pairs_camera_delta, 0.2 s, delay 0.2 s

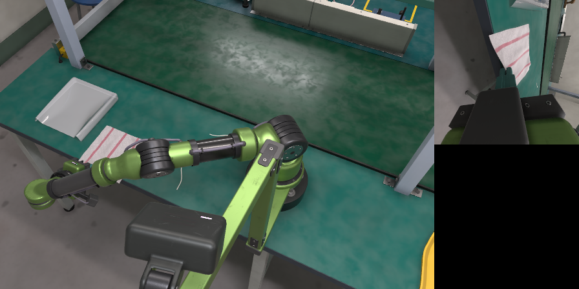R -343 69 1130, 35 -23 91, 25 -91 -32, 2. Camera 1716, -1 -59 -81

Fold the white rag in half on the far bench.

position x=+3 y=-9 z=+0 rotation rx=-14.1 ry=-5.3 rz=+4.0 grip=-2
